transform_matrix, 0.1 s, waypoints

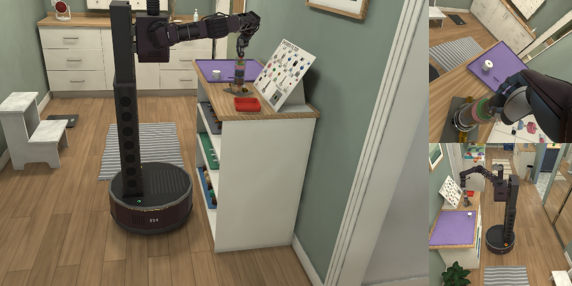R 481 -105 1070, 0 -1 -100, -3 100 -1, 22, tips 13 23 103, 18 58 104, 0 59 104, -8 36 47, -18 35 43. Base. Camera -31 -1793 1463, 20 86 -46, 98 -21 5
matrix: -1.000 -0.027 0.000 0.481 -0.027 1.000 -0.012 -0.105 0.000 -0.012 -1.000 1.070; gripper: 0.022; thumb: 0.013 0.023 0.103; index: 0.018 0.058 0.104; middle: 0.000 0.059 0.104; ring: -0.008 0.036 0.047; little: -0.018 0.035 0.043
base: 0.000 0.000 0.000

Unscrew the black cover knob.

matrix: -0.945 -0.326 -0.006 0.483 -0.326 0.945 0.001 -0.104 0.005 0.003 -1.000 1.073; gripper: 0.013; thumb: 0.011 0.021 0.103; index: 0.018 0.059 0.104; middle: 0.004 0.061 0.105; ring: -0.008 0.035 0.047; little: -0.018 0.034 0.044
base: 0.001 -0.001 0.001
